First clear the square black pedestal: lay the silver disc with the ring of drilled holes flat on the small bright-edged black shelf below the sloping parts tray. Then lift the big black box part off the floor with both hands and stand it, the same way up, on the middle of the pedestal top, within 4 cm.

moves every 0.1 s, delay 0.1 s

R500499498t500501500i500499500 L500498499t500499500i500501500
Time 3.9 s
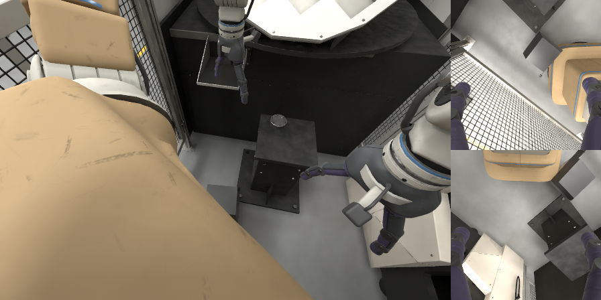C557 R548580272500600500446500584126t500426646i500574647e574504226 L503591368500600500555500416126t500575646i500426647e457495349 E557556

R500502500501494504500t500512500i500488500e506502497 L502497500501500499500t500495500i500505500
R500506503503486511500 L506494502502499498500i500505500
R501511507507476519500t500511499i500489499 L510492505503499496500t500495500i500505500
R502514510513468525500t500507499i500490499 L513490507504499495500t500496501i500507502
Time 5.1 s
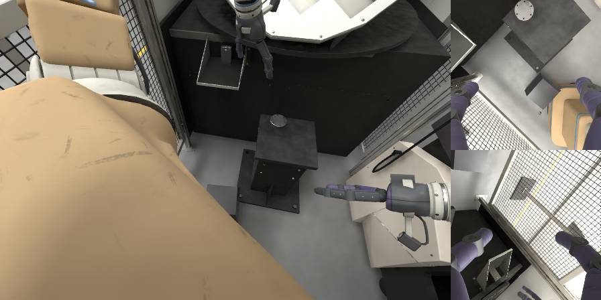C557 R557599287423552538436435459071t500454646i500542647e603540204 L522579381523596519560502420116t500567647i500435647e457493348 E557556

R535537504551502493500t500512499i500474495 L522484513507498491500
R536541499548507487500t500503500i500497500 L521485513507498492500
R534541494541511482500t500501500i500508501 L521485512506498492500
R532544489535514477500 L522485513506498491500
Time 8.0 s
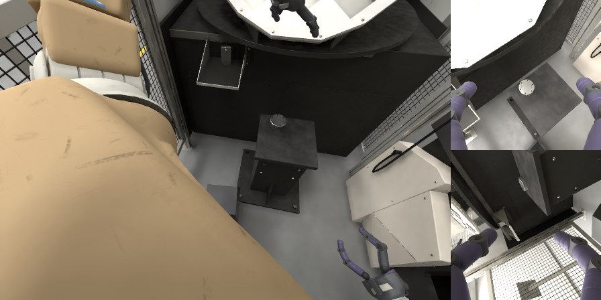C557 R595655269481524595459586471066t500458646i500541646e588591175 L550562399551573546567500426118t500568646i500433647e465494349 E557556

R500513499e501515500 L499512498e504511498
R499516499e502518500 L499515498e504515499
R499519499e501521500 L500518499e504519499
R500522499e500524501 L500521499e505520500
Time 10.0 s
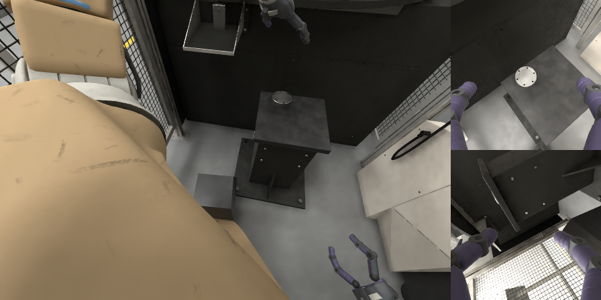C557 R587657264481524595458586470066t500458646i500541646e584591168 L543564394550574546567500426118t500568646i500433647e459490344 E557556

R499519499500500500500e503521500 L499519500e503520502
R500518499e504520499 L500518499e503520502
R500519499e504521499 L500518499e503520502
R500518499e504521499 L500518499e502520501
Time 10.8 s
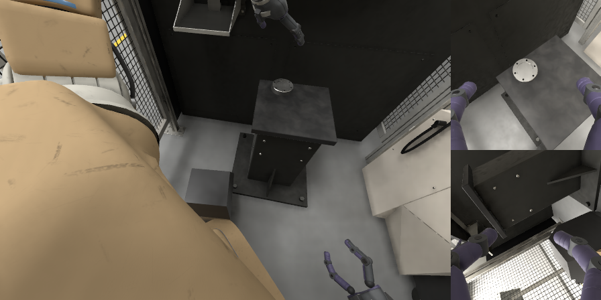C557 R582657261481524595458586470066t500458646i500541646e583591164 L538564391550574546567500426118t500568646i500433647e455489342 E557556

R500519499e503522499 L500519499e503522503
R500518499e503521499 L500518499e502521502
R500519499e503521500 L499518499e503520502
R499520500e503522500 L499519499e503521502
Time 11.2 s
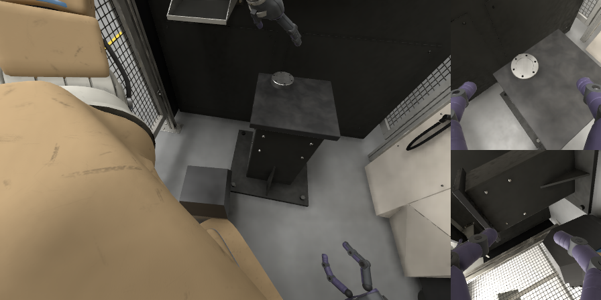C557 R580656259481524595458586470066t500458646i500541646e582590162 L536563389550574546567500426118t500568646i500433647e452488341 E557556

R500518500e504521499 L500518499e502520502
R500519499e503522499 L500519499e503521502
R500519500e503522499 L499519499e502522503
R500519500e503522500 L499519500e502521503
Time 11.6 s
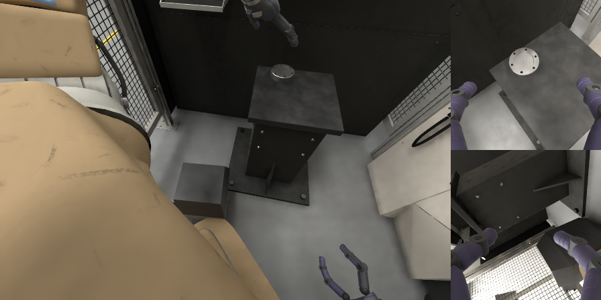C557 R577656257481524595458586470066t500458646i500541646e580590159 L533563387550574546567500426118t500568646i500433647e449487340 E557556

R500518500e503521499 L499518499e502521502
R500518500e503521499 L500518499e502520502
R500519499e503522499 L500519499e502521502
R500517500e503521498 L499517499e501521502
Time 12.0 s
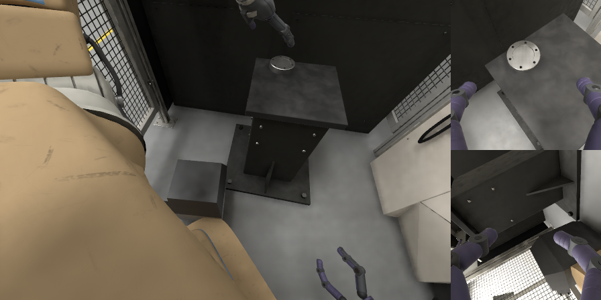C557 R574655255481524595458586470066t500458646i500541646e579590156 L530562385550574546567500426118t500568646i500433647e446487339 E557556

R500515500e504520497 L499513499e500519501
R500512500e505518497 L499511499e501518500
R501507500e504513498 L500507499500500499500e501513500
R501505500501500499500e501509499 L499504499e502508501
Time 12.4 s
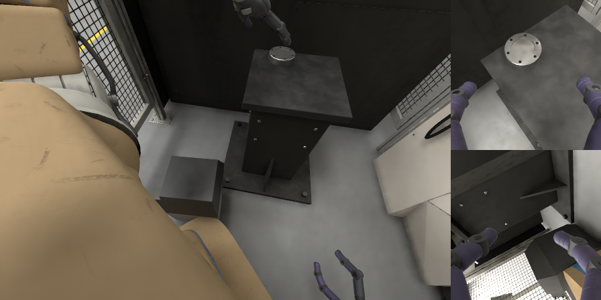C557 R571652254481524595458586470066t500458646i500541646e578589152 L527559383550574546567500426118t500568646i500433647e442486337 E557556

Re499506501
hold
hold
hold
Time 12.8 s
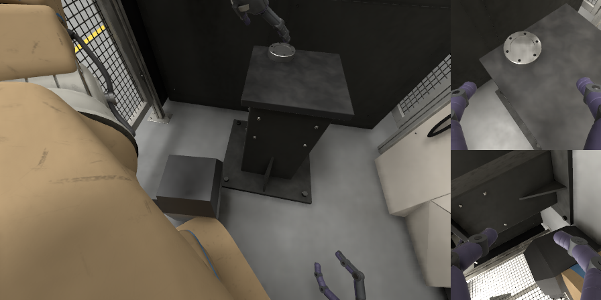C557 R570651253481523595459586471066t500458646i500541646e577588151 L526558383551573546567500426118t500568646i500433647e440485336 E557556

E499497
E495482
E488461
E484449
E487457
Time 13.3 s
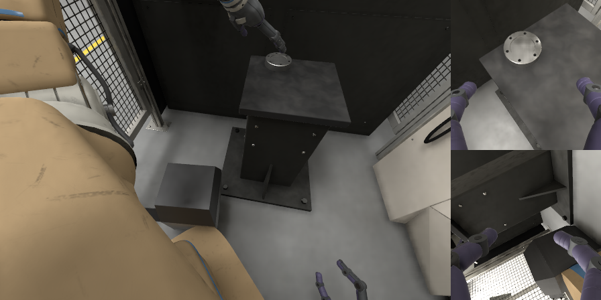C553 R570653254480523595459586470066t500458646i500541646e579590152 L523559382550573547569500427118t500568646i500433647e438486334 E556553

hold
hold
hold
hold
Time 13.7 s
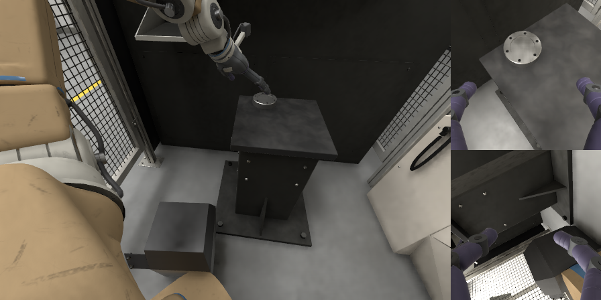C545 R569656255475523594461586468066t500458646i500541646e582593154 L516562382548573549572500430118t500568646i500433647e434489330 E553544

R500498500
hold
L500498500
L504501504
L509506511e511511514
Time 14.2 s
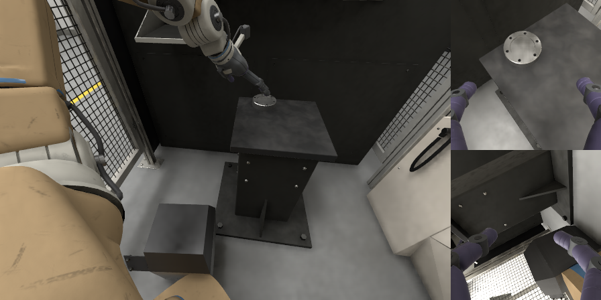C545 R569656255475523594461586468066t500458646i500541646e582593154 L516562382547573549572500430118t500568646i500433647e434490330 E553544

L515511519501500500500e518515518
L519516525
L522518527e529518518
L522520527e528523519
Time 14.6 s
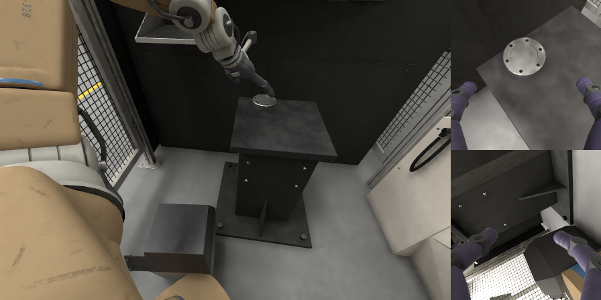C545 R569656255475523594460586468066t500458646i500541646e582593154 L522568390547573549572500430118t500568646i500433647e441494336 E553544

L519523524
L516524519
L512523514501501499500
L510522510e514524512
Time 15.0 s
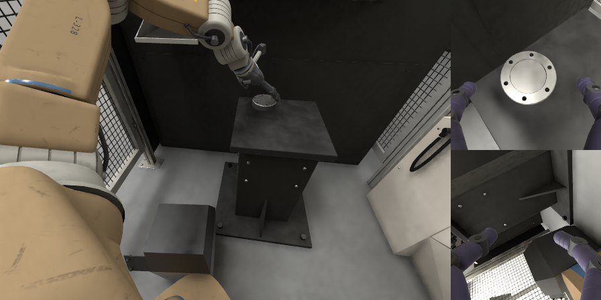C545 R569656255475523594461586468066t500458646i500541646e582593154 L531578400547574549572500431118t500568646i500433647e452503342 E553544

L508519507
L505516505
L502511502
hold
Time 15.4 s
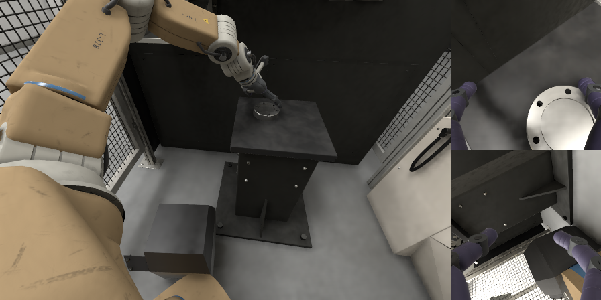C545 R569656255475523594461586468066t500458646i500541646e582593154 L535587404548573549571500430119t500569645i500433647e457510345 E553544

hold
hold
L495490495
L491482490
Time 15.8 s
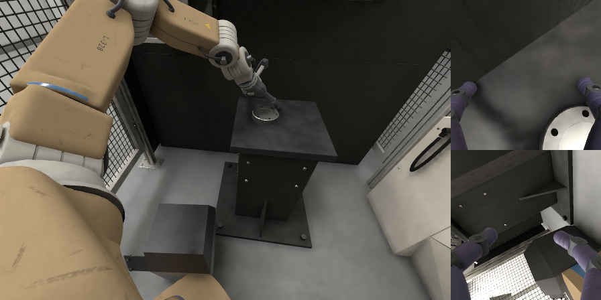C545 R569656255475523594461586468066t500458646i500541646e582593154 L535588404548573549571500430118t500568646i500433647e457511345 E553544

L489478483
L489479477
L493484470
L498493465
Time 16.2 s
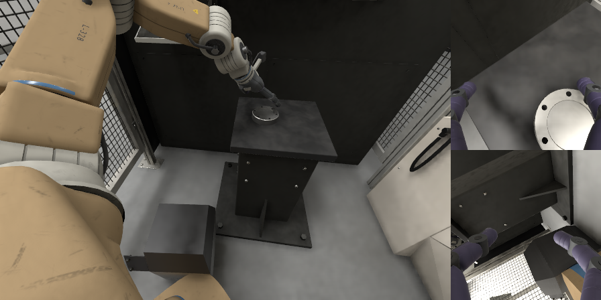C545 R569656255475523594461586468066t500458646i500541646e582593154 L531580397548572549571500430118t500568646i500433647e450505343 E553544

L502499463
L504504466
L505511477499499500500e512502501
L505517490e514509505
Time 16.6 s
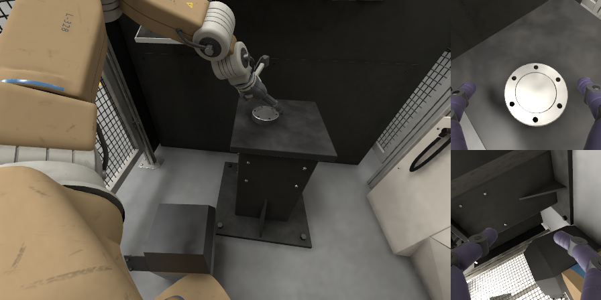C545 R569656255475523594460586468066t500458646i500541646e582593154 L531580383548573549571500430118t500568646i500433647e449501341 E553544

L505519499
L504514502
L501507501
L500501500
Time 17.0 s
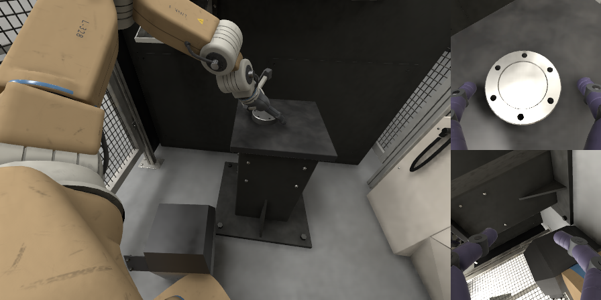C545 R569656255475523594461586468066t500458646i500541646e582593154 L533588381547573549572500431118t500568646i500433647e454504342 E553544

hold
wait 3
L500498500
L500498501
hold
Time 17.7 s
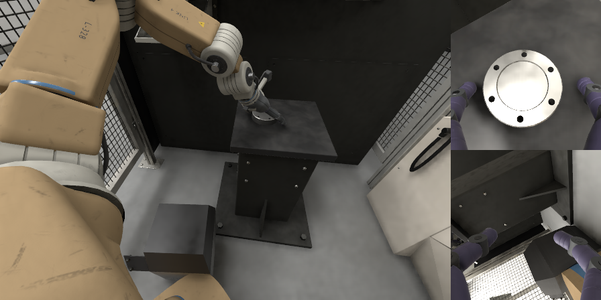C545 R569656255475523594460586468066t500458646i500541646e582593154 L533588381548573549572500431118t500568646i500433647e454504343 E553544

hold
hold
Lt500486500i500511500
hold
Li500511500
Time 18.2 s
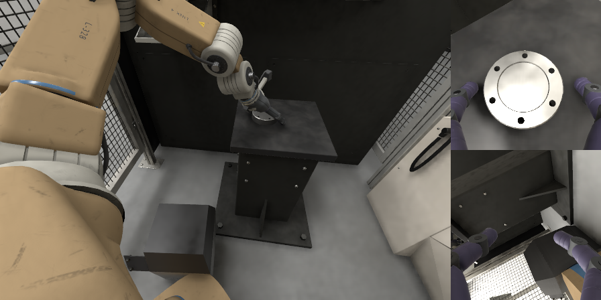C545 R569656255475523594461586468066t500458646i500541646e582593154 L533588381548573549572500431106t500561646i500438647e454505343 E553544

Lt500495500i500511500
Lt500497500i500511500
Lt500497500i500499500
Lt500494500
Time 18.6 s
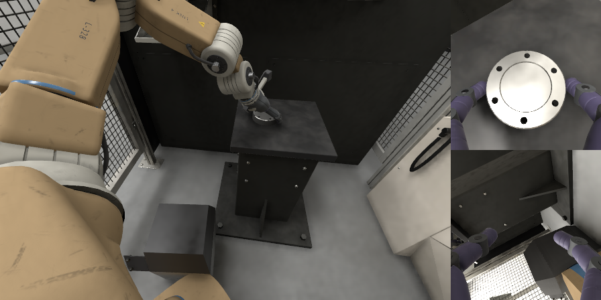C545 R569656255475523594461586468066t500458646i500541646e582593154 L533588381548573549572500431086t500553646i500450647e454505343 E553544

Lt500498501i500511500
Lt500483500i500535495
Lt500470496i500554486
Lt500463494i500553484
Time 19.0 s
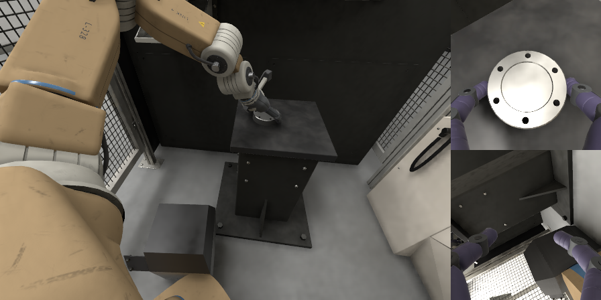C545 R569656255475523594461586468066t500458646i500541646e582593154 L533588381548573549572500431083t500551646i500452647e454505343 E553544

Lt500459492i500555482
Lt500459491
hold
Lt500461492i500556481
L499491499e499501501
L499480499e493499500
L498465500500499500500e491493496
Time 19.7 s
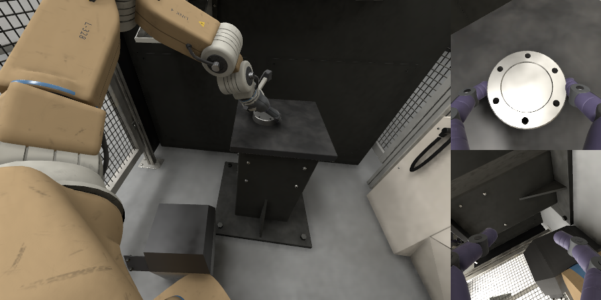C545 R569656255475523594461586468066t500458646i500541646e582593154 L533588381547573549572500431081t500550646i500452646e453505343 E553544

L495454502500498500500
L492446504500496500500
L490443506501495500500
L489443507501494501500
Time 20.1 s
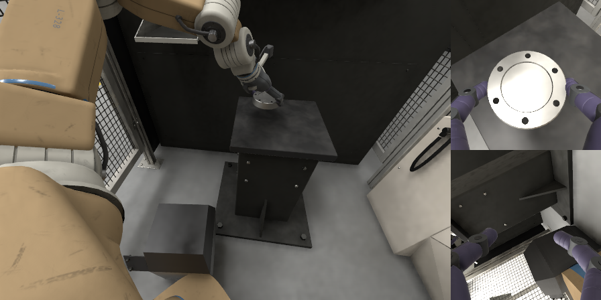C545 R569655255475523594461586468066t500458646i500541646e582592154 L531570382546573550574500433081t500550646i500452646e448499339 E553544

L489443507500494500500
L487443507500494500500e498483486
L483443508500494500500e499488490
L479447509501493500500e500489490
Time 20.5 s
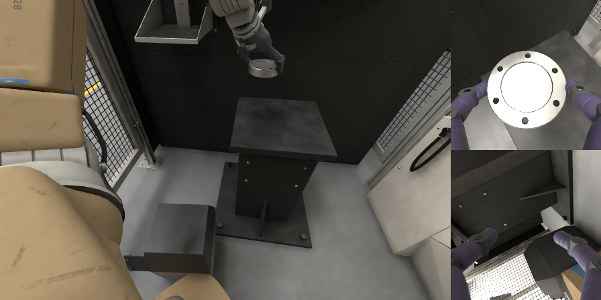C545 R569656255475523594461586468066t500458646i500541646e582593154 L526547386542573554579500439081t500550646i500452646e444490332 E553544

L474450511501492500500
L467455513501491500500
L460462515500490501500
L455471516500489501500
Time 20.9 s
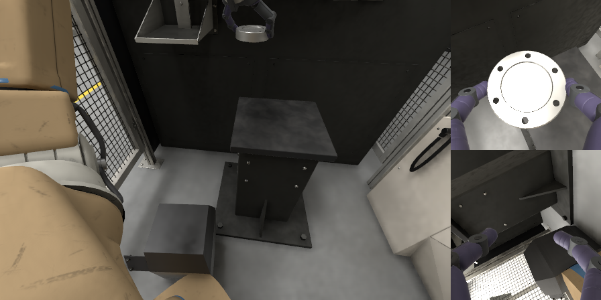C545 R569656255475523594460586468066t500458646i500541646e582593154 L515527391536573558585500448081t500550646i500452646e442486327 E553544

L451481517501489500500
L448488517501490500500
L448493517501490500500
L448495518501490501500
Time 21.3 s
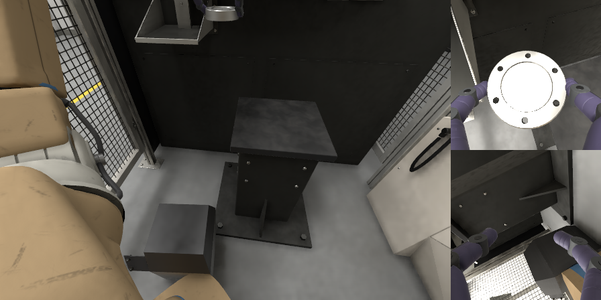C545 R569656255475523594461586468066t500458646i500541646e582593154 L494519399527573563592500461081t500550646i500452646e435484324 E553544

L450498519500491501500
L452499523500492500500e491503499
L458502527501494500500
L465505530501496501500
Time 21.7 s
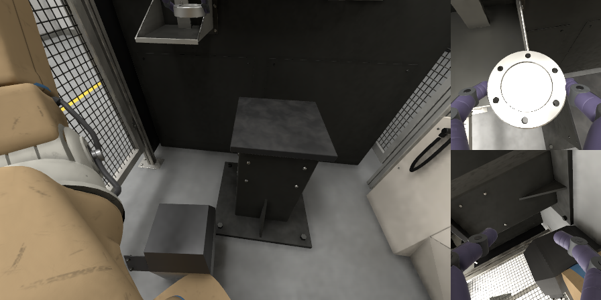C545 R569656255475523594461586468066t500458646i500541646e582593154 L473519408518574565596500473081t500550646i500452646e428486324 E553544

L471509533
L479513530
L487519523
L493521516
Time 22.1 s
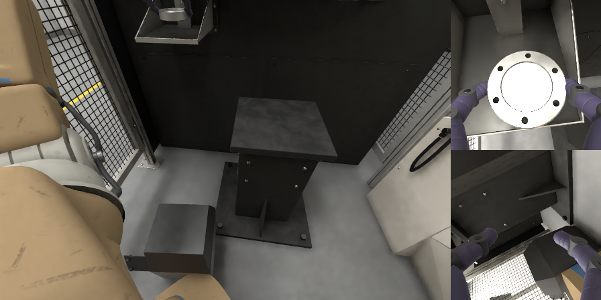C545 R569656255475523594461586468066t500458646i500541646e582593154 L460524422516574566597500476081t500550646i500452646e429490328 E553544

L498518509
L500512504
L500504500
hold
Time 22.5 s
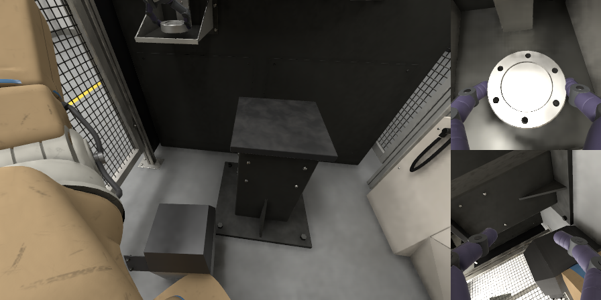C545 R569656255475523594461586468066t500458646i500541646e582593154 L458532427515573566597501477081t500550646i500452646e427494331 E553544

hold
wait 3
L500496498
hold
hold
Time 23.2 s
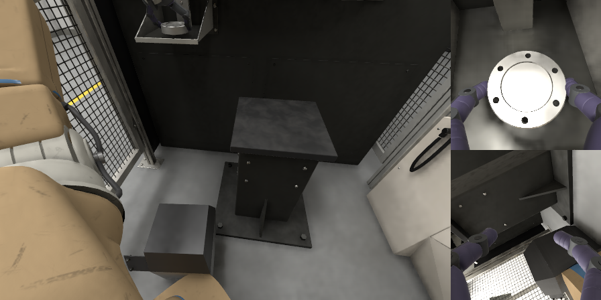C545 R569656255475523594461586468066t500458646i500541646e582593154 L458533427515573566597501477081t500550646i500452646e427495331 E553544

hold
L500499498
L500501498
L500502498
L500503498
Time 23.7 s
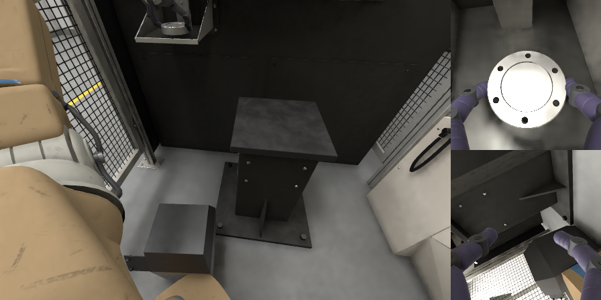C545 R569656255475523594461586468066t500458646i500541646e582593154 L458533427515573566597501477081t500550646i500452646e426495332 E553544

L499503498
L499503499
L500502499
L500497499
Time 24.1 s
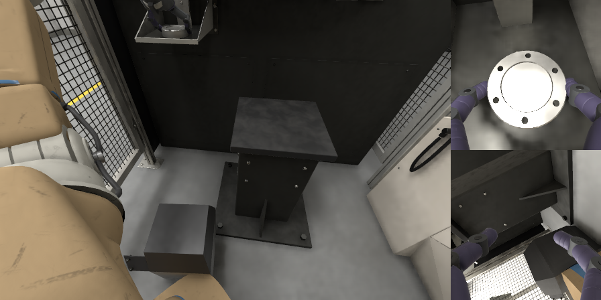C545 R569656255475523594461586468066t500458646i500541646e582593154 L458535427516573566597500477081t500550646i500452646e425496332 E553544

hold
hold
hold
hold
hold
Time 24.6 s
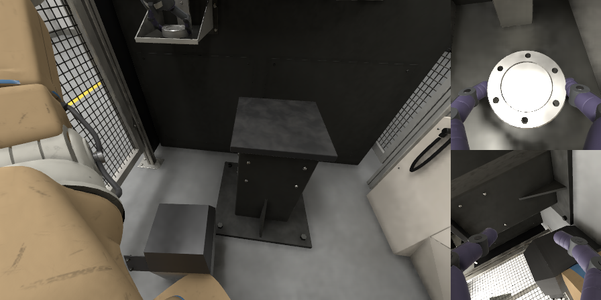C545 R569656255475523594461586468066t500458646i500541646e582593154 L458535427516573566597501477081t500550646i500452646e425496332 E553544

L500498498t500466495i500552485
Lt500484499i500525497
Lt500501500i500499500
Lt500502500i500498500
Lt500504500i500496500
Lt500511500i500488500
Lt500513500i500485500
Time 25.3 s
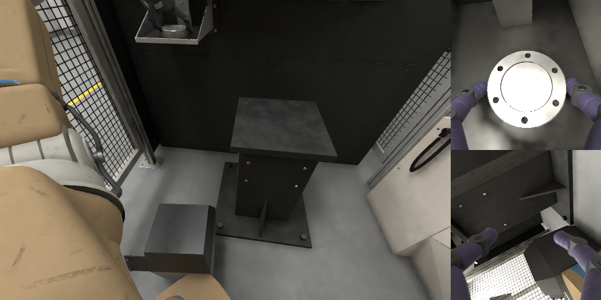C545 R569656255475523594461586468066t500458646i500541646e582593154 L458535427516573566597501477087t500553646i500449647e425496332 E553544

Lt500508500i500491500
Lt500501500
Li500501500
hold
hold
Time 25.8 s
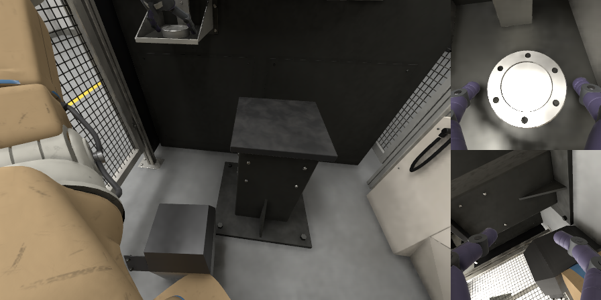C545 R569656255475523594461586468066t500458646i500541646e582593154 L458535427515573566597501477109t500563646i500438647e425496332 E553544

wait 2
R500495500 L499495499e503495499
R501488500e497493499 L499488498501500499500e502486496
R502481501501500499500e494486498 L498480497e503476494
R500476500e494481498 L498474498e506471493
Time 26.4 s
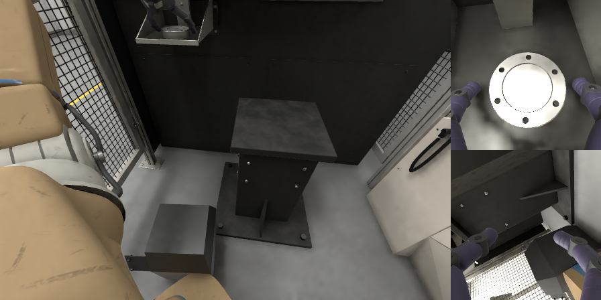C545 R570655256475523594461586469066t500458646i500541646e582593154 L459535427516573567597500477108t500563646i500438647e426495331 E553544

R500471500e496477496 L499470498e510469494
R500473500e496478497 L500472498e508471495
R500478499e495480500 L500477499e506475497
R500480499e495481501 L500480499e505477498
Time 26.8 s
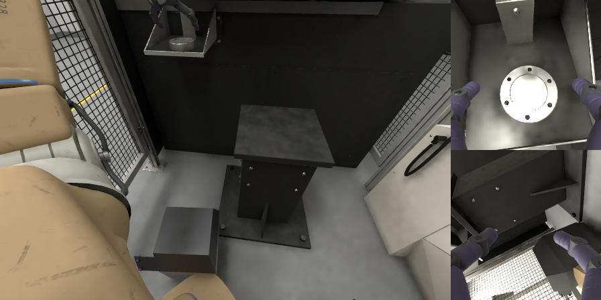C545 R573654258476523594461587469066t500458646i500541646e584593155 L461533429516573567597500477108t500563646i500438647e431491330 E553544

R499480499e495481501 L500479499e504478498
R499478500e495481501 L499478499e505477498
R499478500e495481501 L500478499e506477498
R499480499e495481501 L500480498e506478499
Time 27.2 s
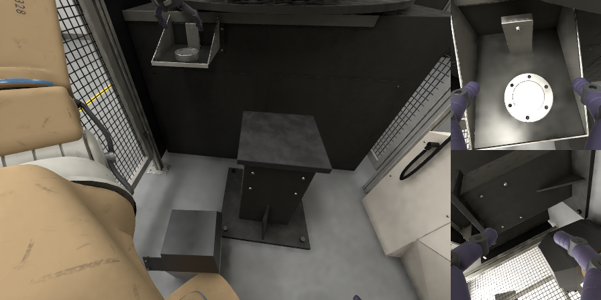C545 R576654260475523594461587469066t500458646i500541646e584594156 L464534432516573567597500477108t500563646i500438647e435490331 E553544

R499481498e494482502 L501480499e507478499
R499485498e492484504 L501484499500500500500e506479500
R499491499499500501500e492489505 Le505483500
R498498499e495496504 L500497499
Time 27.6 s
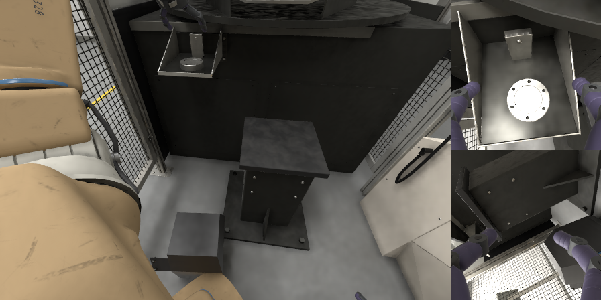C545 R578656262476523594461587469066t500458646i500541646e584595159 L467536434516573567597500477108t500563646i500438647e439490331 E553544

hold
L500497499500500500500
hold
hold
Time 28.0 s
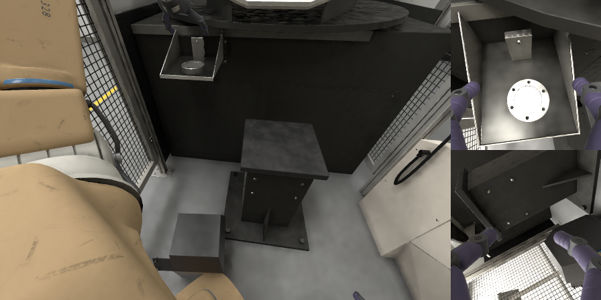C545 R578658262475523594460586468066t500458646i500541646e584596160 L468538434516573566597500477108t500563646i500438647e440489332 E553544

L498500487
L496503474500500500500e479496489
L493507462499502501500e465500487
L491514456498504503500e459507487
